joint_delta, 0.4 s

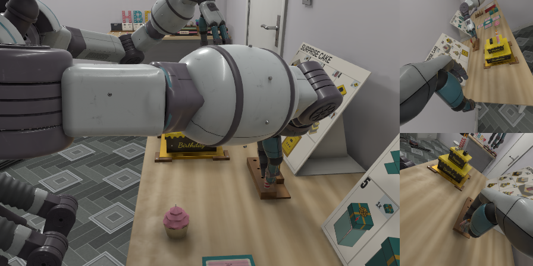R joints -41 117 71 89 131 -67 -73, 742 -354 839, 0 0 -100, 5 100 0, 0, tips 21 42 152, 26 69 155, 9 54 81. L joints 99 49 -31 104 94 -95 -21, 716 240 1004, 0 0 -100, -37 93 0, 68, tips 22 -14 153, 30 -102 155, 6 -102 154. Torso joints 272. Base. Camera 487 -1012 1239, 14 91 -40, 99 -15 0

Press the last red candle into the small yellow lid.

R509500501501501492506500t502514496i502486495m499501498 L500500500500500500500501t500500500i500500500m500500500 B500500500
